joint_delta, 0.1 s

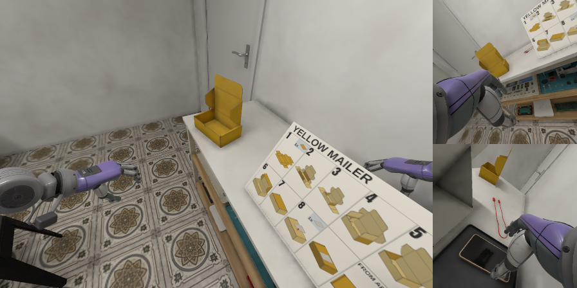R joints 90 77 -81 72 119 -44 -50, 510 -486 868, 0 0 -100, 89 47 0, 88, tips 15 -4 124, 21 98 126, 4 99 125, -12 99 121. L joints 70 92 -73 121 85 -13 -11, 429 293 890, 21 -15 -97, -79 55 -26, 56, tips 15 -12 125, 21 -82 125, 4 -83 126, -13 -82 122. Torso joints 425. Base. Camera 172 6 1314, 74 6 -66, 8 -100 0

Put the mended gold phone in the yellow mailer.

R453468504462530534454483t500508501i500497501m500497500r500500500 L500500500500500500500501t500499500i500500500m500500500r500500500 B500500500
